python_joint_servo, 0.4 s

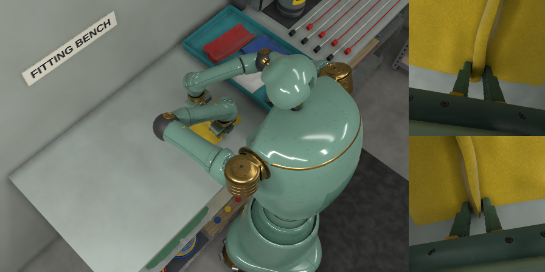R joints 76 6 -85 67 106 -104 -84, 522 -4 775, -16 0 -99, 3 100 0, 21. L joints 94 8 -118 107 89 -78 128, 400 1 775, 9 -1 -100, -3 -100 1, 21. Torso joints 287. Base. Camera -161 704 2330, 34 -36 -87, -72 -69 1
right.servo_j([1.318, 0.098, -1.489, 1.172, 1.855, -1.817, -1.472])
right.gripper.move(0.021)
left.servo_j([1.636, 0.135, -2.063, 1.876, 1.556, -1.360, 2.238])
left.gripper.move(0.021)
torso.move(0.287)
base.move(0.000, 0.000, 0.000)

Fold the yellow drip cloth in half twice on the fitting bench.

right.servo_j([1.312, 0.098, -1.489, 1.169, 1.847, -1.810, -1.478])
right.gripper.move(0.015)
left.servo_j([1.631, 0.135, -2.065, 1.871, 1.551, -1.357, 2.234])
left.gripper.move(0.015)
